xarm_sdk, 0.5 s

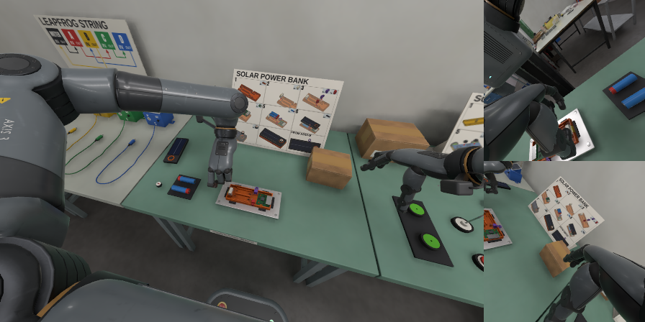R 436 -270 183, 0 0 -100, 94 34 0, 96, tips 17 -13 122, 29 106 123, 6 107 125, -18 107 121. L 442 151 87, 4 -5 -100, 100 4 4, 22, tips 17 -20 107, 26 -73 109, 6 -44 75, -13 -40 66. Base. Camera 128 17 531, 66 14 -74, 21 -98 0
right.set_servo_cartesian([436.4, -270.1, 183.1, 179.9, 0.0, 110.0])
right.set_gripper_position(850)
right.move_thumb(16.9, -12.6, 122.0)
right.move_index(29.1, 106.0, 123.5)
right.move_middle(5.6, 106.9, 124.6)
right.move_ring(-18.0, 106.8, 121.1)
left.set_servo_cartesian([442.1, 150.9, 87.3, 177.8, 3.2, 92.2])
left.set_gripper_position(192)
left.move_thumb(17.3, -20.1, 107.3)
left.move_index(26.4, -72.9, 109.0)
left.move_middle(5.6, -43.7, 74.9)
left.move_ring(-13.1, -40.2, 66.3)
base.move(0.0, 0.0, 0.0)

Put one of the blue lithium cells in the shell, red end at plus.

right.set_servo_cartesian([436.3, -270.1, 182.9, 179.9, 0.0, 110.0])
right.move_thumb(16.8, -12.6, 122.0)
left.set_servo_cartesian([449.4, 249.4, 83.5, 179.5, 1.3, 89.3])
left.set_gripper_position(193)
left.move_thumb(17.2, -20.1, 107.3)
left.move_index(26.5, -73.5, 109.0)
left.move_middle(5.6, -43.7, 75.0)
left.move_ring(-13.3, -40.2, 66.4)
